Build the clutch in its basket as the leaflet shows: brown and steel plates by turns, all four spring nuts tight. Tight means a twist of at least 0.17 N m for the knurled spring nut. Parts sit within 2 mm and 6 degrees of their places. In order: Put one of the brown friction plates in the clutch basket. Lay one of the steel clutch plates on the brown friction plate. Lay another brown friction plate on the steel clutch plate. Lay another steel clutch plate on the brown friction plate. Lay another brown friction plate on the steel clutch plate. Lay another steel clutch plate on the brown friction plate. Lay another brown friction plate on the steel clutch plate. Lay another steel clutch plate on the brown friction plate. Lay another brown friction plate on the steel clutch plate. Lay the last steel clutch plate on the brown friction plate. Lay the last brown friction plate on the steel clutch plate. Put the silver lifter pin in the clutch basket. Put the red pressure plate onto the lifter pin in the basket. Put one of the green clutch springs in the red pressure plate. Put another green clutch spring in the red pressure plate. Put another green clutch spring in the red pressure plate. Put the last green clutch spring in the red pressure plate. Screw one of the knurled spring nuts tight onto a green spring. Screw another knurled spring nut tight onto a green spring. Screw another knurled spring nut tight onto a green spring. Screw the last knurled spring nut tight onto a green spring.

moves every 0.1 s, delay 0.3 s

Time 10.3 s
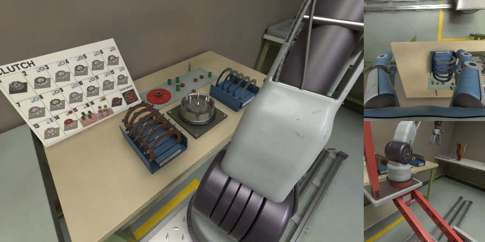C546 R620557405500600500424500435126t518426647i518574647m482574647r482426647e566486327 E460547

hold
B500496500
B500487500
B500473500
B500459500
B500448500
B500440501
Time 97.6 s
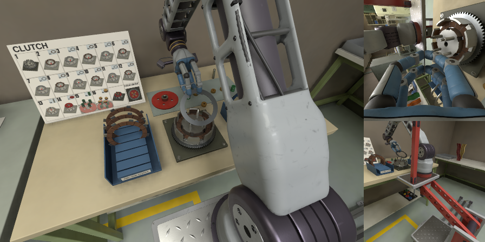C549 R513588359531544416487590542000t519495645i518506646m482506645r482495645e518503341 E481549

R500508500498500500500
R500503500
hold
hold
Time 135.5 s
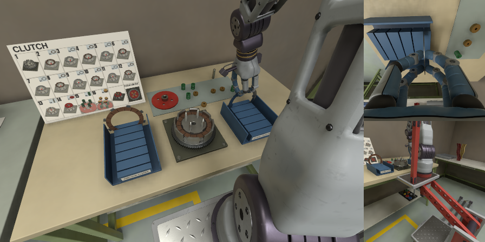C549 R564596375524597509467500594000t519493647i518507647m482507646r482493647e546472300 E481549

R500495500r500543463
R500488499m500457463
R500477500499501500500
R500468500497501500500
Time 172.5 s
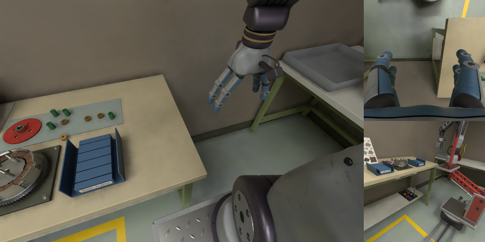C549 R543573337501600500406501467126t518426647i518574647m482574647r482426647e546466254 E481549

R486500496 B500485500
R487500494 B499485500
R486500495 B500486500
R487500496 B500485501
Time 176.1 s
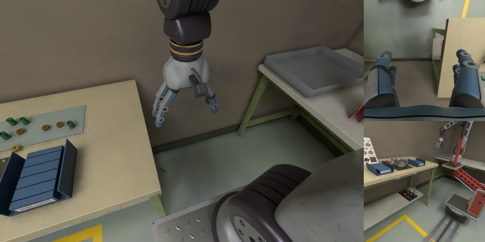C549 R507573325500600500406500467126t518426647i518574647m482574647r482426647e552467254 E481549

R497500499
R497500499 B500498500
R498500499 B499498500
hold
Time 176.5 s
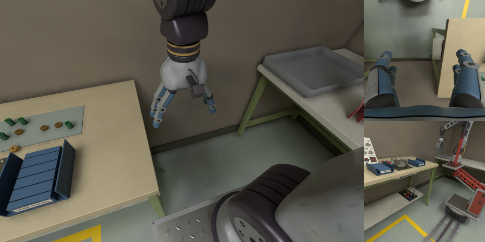C549 R506573324500600500406500467126t518426647i518574647m482574647r482426647e552466255 E481549

R499500499 B500498500
hold
R499500499
R499500500
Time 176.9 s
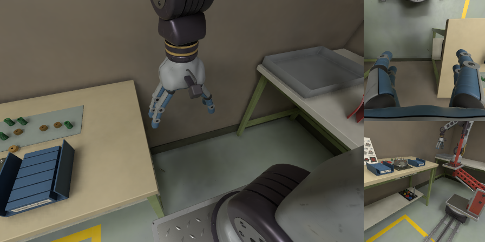C549 R505573324500600500406500467126t518426647i518574647m482574647r482426647e552466255 E481549

hold
hold
R499507509500499500500t500502500i500497500m500497500r500502500
R499515519500497500500t500506500i500494500m500494500r500506500
R499524532500495500500t500509500i500491499m500491499r500509500
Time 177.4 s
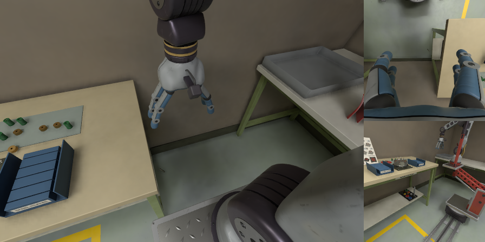C549 R505573324500600500406500467126t518426647i518574647m482574647r482426647e552466255 E481549

R500529539500493500500t500511500i500490499m500491499r500510499
R500535545500493500500t500509500i500490499m500491499r500510499
R501536547501493500500t500507500i500490500m500490500r500510500
R500537547501493500500t500505500i500490500m500489500r500511500
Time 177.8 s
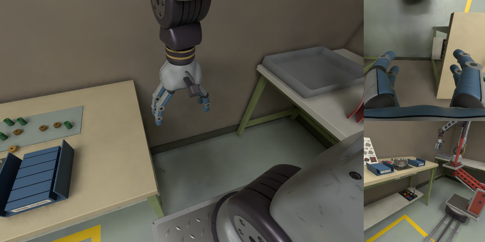C549 R505582335500600499408500461113t518435647i518564647m482565647r482435647e544466268 E481549

R499537546501492500500t500505500i500489500m500489500r500511500
R498539545501492500500t500506500i500488500m500489500r500512500
R498541542501493500500t500507500i500488500m500489500r500511500
R496545535501493500500t500508500i500488500m500488500r500512500
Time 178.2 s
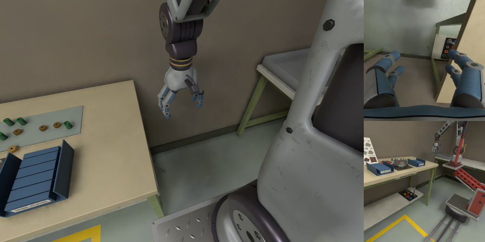C549 R504597354500600499412500452093t518444647i518552647m482552647r482448647e533470291 E481549

R493547528501493500500t500508500i500488500m500488500r500512500
R490550524501493500500t500509500i500488500m500488500r500512500
R488552522501493500500t500509500i500488500m500489500r500512500
R488553521501494501500t500509500i500488500m500488500r500512500
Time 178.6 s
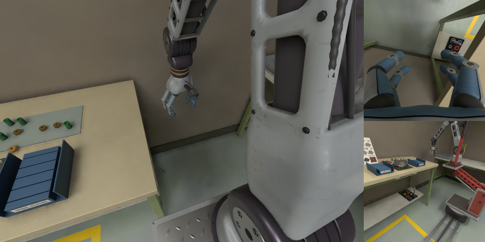C549 R503612367500600499417500444073t518452647i518540647m482541647r482460647e527476308 E481549

R489552520501494501500t500509500i500495500m500494500r500505500
R490551520500494500500t500510500i500495500m500494500r500505500
R489550520500493500500t500511500
R490551521501493500500t500501500i500499500r500502500
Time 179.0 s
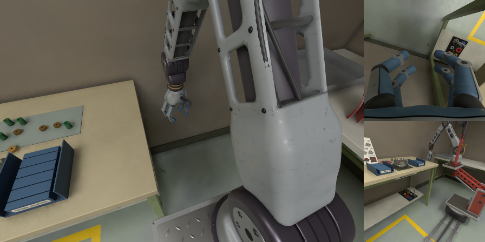C549 R498635377500600500423500436046t518464647i518525647m482526647r482474647e518493330 E481549

R492552519501493500500t500510497i500485495m500485495r500515495
R492554516501494500500t500503500i500499500m500499500r500501500
R492556513501494501500t500504499i500497499m500497499r500503499
R491556510500494501500t500501501i500507502m500507502r500493502
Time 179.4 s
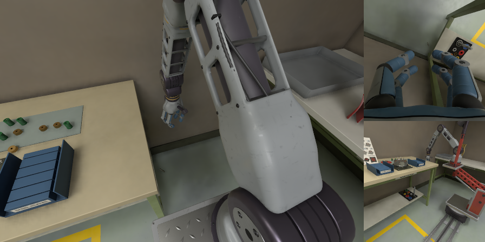C549 R494656385501600499430500429034t518472647i518522646m482521646r482479646e511510344 E481549

R490556509500494500500
R489556507501494500500
R490557507501494500500
R490556506501494500500
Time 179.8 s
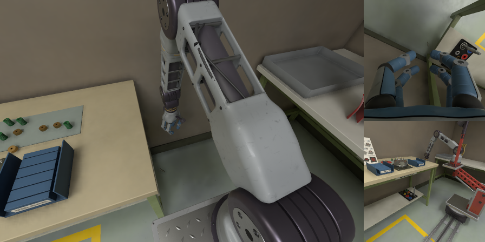C549 R491676389500600499435499424028t518476646i518520646m482520646r482480646e507525353 E481549

R490554506501494500500
R491545505501495501500
R494533505500497501500
R497517503
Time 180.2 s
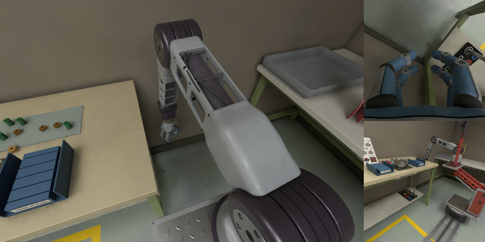C549 R486702392501600500443500418030t518477647i518523646m482523647r482477646e501551360 E481549

hold
R500500500
hold
hold
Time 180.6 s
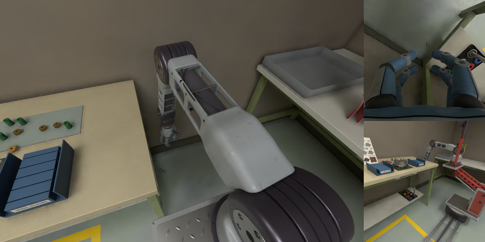C549 R485710393500600499445499417030t518477647i518523646m482523647r482477646e500561361 E481549

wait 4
R500501501
R500504501e499503501
R500507501e499506502
R500511501e498509503
R500513501e498512504
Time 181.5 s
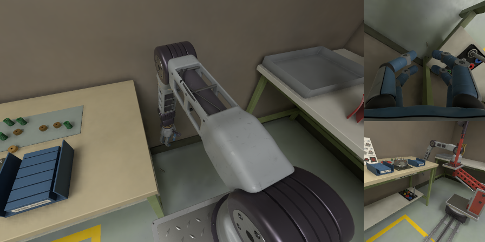C549 R485711394500600500445500417030t518477647i518523646m482523647r482477646e500561361 E481549

R500518501e497515505
R500520500e497517506
R500524500e497521506
R500525500e497522506
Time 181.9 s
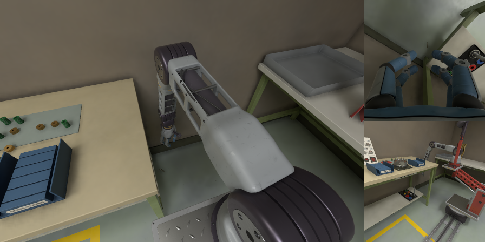C549 R485711392500600500445500417030t518477647i518523646m482523647r482477646e500561361 E481549

R500525500e497523505
R500521500e497518505
R500520500e497518504
R500521500e497519504
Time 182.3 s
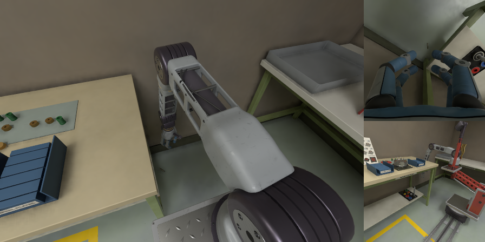C549 R486713390500600500445500417030t518477647i518523646m482523647r482477646e500561361 E481549

R500521499e498519504
R500522500e498520504
R500524500e499523504
R501524500e499522504
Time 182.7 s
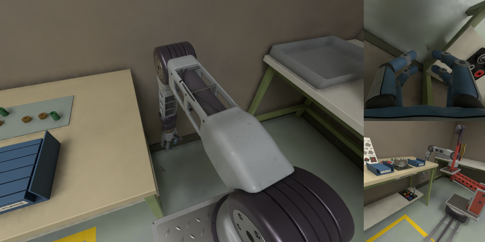C549 R487713388500600500445500417030t518477647i518523646m482523647r482477646e500560361 E481549

R500521500e499521503
R500523500e499521502
R500524499e499523502
R501524499e499522501
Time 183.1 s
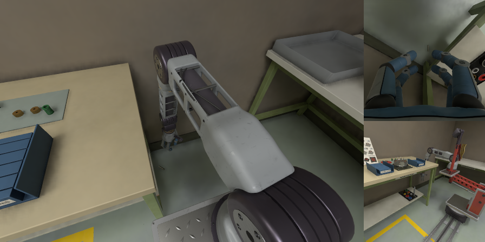C549 R487713386500600500445500417030t518477647i518523646m482523647r482477646e500560361 E481549

R500523500e499522501
R500521500e498520500
R500518500e499518500
R500519499e500518500
